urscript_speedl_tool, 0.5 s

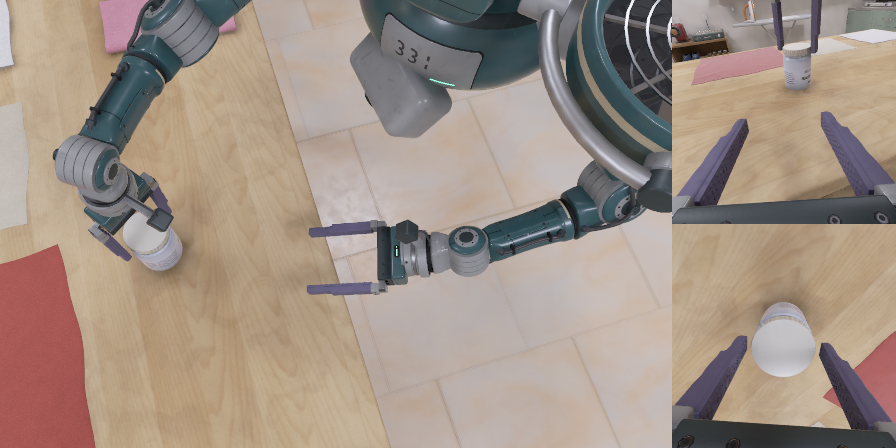R -287 866 318, 0 100 0, -59 0 -81, 80. L -22 882 276, -97 26 2, 2 0 100, 80. Camera 968, 1 93 36, 100 -1 0

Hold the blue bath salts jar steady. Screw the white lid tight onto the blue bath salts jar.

speedl(in_tool([0.000, 0.000, -0.048, 0.00, 0.00, 0.00]), a=5) # right
rq_move(0) # right
speedl(in_tool([0.000, 0.000, 0.000, 0.00, 0.00, 0.00]), a=5) # left
rq_move(0) # left
